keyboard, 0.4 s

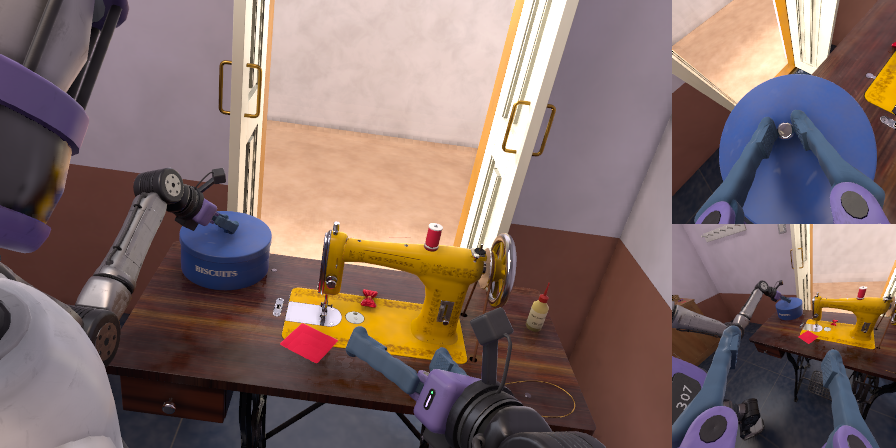R 118 406 464, -42 25 87, 86 40 30, 100. L -165 642 1104, 53 63 57, 74 0 -68, 19. Camera 753, 6 49 87, 99 -12 0

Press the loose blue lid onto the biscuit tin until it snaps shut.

L> r2 z23
